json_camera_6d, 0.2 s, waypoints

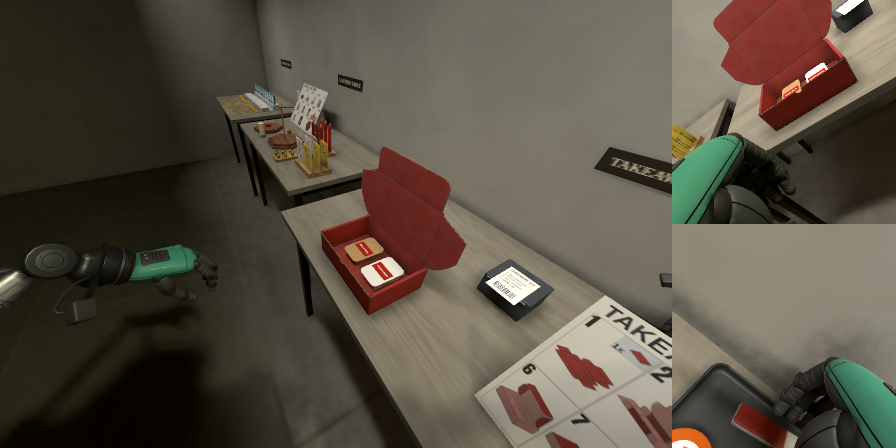R 785 260 559, 0 77 64, 85 -33 40, 29, tips 15 25 124, 21 68 126, 4 69 125, -13 69 122, -27 71 109. L -282 139 495, 12 69 71, -76 52 -38, 21, tips 15 -29 124, 21 -65 125, 4 -65 125, -13 -65 121, -27 -67 109. Base. Head -5 35. Camera 1364, 1 -78 -63
{"right": {"position": [0.785, 0.260, 0.559], "rotation": [-0.522, -0.546, 0.655, 0.853, -0.332, 0.403], "gripper": 0.029, "thumb": [0.015, 0.025, 0.124], "index": [0.021, 0.068, 0.126], "middle": [0.004, 0.069, 0.125], "ring": [-0.013, 0.069, 0.122], "little": [-0.027, 0.071, 0.109]}, "left": {"position": [-0.282, 0.139, 0.495], "rotation": [0.632, 0.495, -0.595, -0.765, 0.522, -0.378], "gripper": 0.021, "thumb": [0.015, -0.029, 0.124], "index": [0.021, -0.065, 0.125], "middle": [0.004, -0.065, 0.125], "ring": [-0.013, -0.065, 0.121], "little": [-0.027, -0.067, 0.109]}, "base": [0.000, 0.000, 0.000], "head": [-0.086, 0.612]}

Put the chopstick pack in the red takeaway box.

{"right": {"position": [0.785, 0.267, 0.564], "rotation": [-0.522, -0.545, 0.656, 0.853, -0.333, 0.402], "gripper": 0.029, "thumb": [0.015, 0.026, 0.124], "index": [0.021, 0.069, 0.126], "middle": [0.004, 0.069, 0.125], "ring": [-0.013, 0.069, 0.122], "little": [-0.028, 0.071, 0.109]}, "left": {"position": [-0.282, 0.139, 0.494], "rotation": [0.633, 0.495, -0.595, -0.765, 0.522, -0.378], "gripper": 0.021, "thumb": [0.015, -0.029, 0.124], "index": [0.021, -0.065, 0.125], "middle": [0.004, -0.065, 0.125], "ring": [-0.013, -0.065, 0.121], "little": [-0.027, -0.067, 0.109]}, "base": [0.000, 0.000, 0.000], "head": [-0.086, 0.612]}
